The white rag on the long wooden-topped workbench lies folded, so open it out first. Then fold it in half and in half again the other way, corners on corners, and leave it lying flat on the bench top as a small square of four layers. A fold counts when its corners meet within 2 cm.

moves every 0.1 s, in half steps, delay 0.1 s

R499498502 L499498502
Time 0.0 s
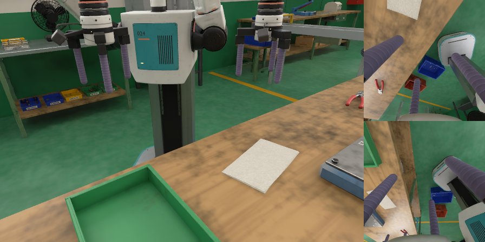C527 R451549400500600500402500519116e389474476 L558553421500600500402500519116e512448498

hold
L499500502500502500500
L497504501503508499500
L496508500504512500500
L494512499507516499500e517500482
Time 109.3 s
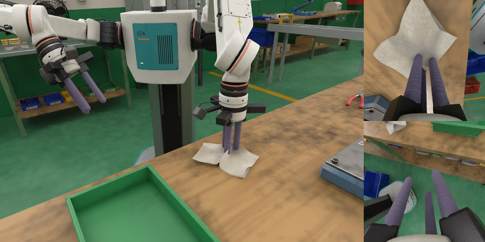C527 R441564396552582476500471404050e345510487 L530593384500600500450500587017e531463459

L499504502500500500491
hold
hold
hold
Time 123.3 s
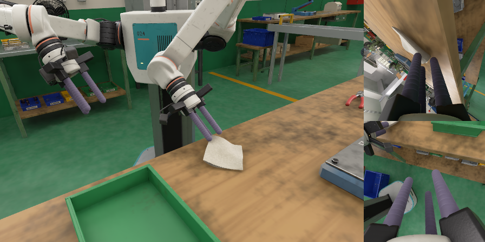C527 R441564395552582476500472404050e345510487 L521587394555565448481571568024e551475449

L487464532508498511500
L489452524508498514500
L494450515509500516500e565494531
L498468508508500511500
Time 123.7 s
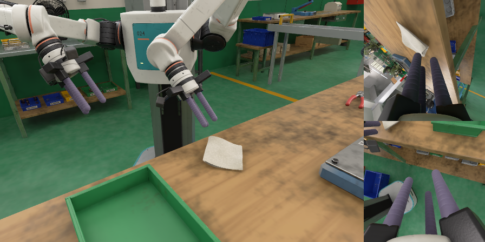C527 R440564395552582476500472404050e345510487 L518579400549573451475565572024e557470455

hold
hold
L500500500500500500500
hold
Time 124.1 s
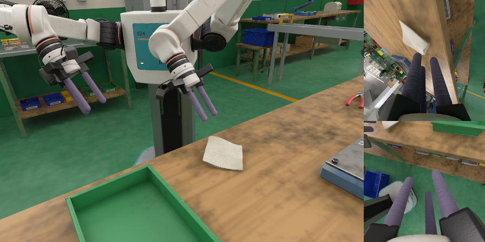C527 R440564395552582476500472404050e345511487 L518576400546575453473562573024e563470458

L503498502499498502510
L505502491497484505500
L508506477498472508520
L508506470499466511500e479510479
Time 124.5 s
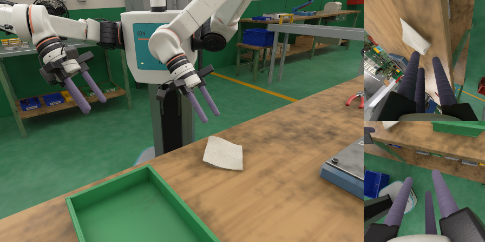C527 R441564396552582475500471404050e345510487 L519577399548576456465562570041e563470458

L507506472498466512510e483512481
L508506473496466511500e480510482
L508504473496466511505e480512482
L506504473496466511500e483512481
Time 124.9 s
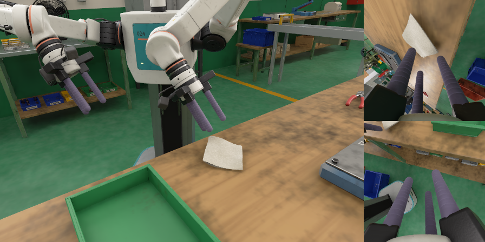C527 R441564395552582476500472404050e345510487 L520579392551580468443559557059e558472454

L506506473496466511500e484514480
L507506472498466512500
L508506473498466512500
L508506473496466511500
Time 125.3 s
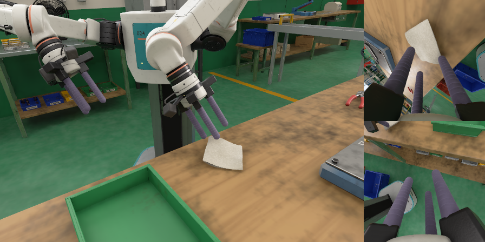C527 R441564395552582476500471404050e345510487 L522580385550584480425554537060e555474451

L505506475497468510500
L503516486499480506500e491522479
L502524497e498522483
L499526502e494518485
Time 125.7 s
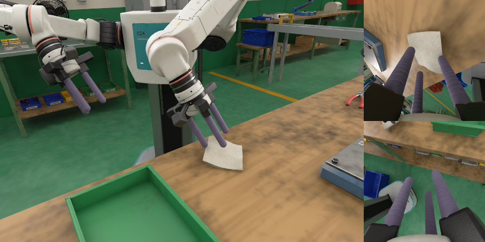C527 R440564395552582476500472404050e344510487 L522584381549587488416550522060e553477447

L494524503e490514485
L491520504e489512487
L494516503e491512488
hold
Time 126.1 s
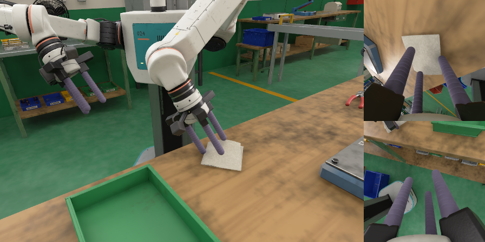C527 R441564395552582476500471404050e344510487 L521589381549587488416550522060e551479445

L501502503
hold
hold
L501498503
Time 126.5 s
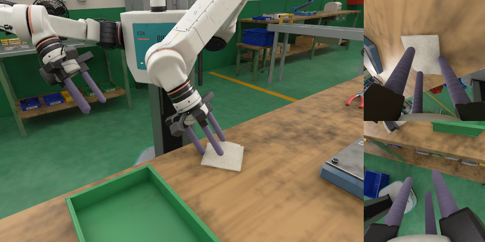C527 R441564395552582476500471404050e345510487 L521589381549587488416550522059e551480445

L501490503
L502478501
L503462504
L507442520e514476524
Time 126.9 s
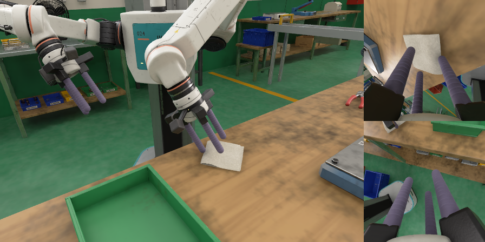C527 R441564395552582476500472404050e345510487 L521586381548587488416550522060e551479446

L514430540500500500505e526464540
L522430560e534458551
L526436574500498500510e537458557
L524450573e533466552
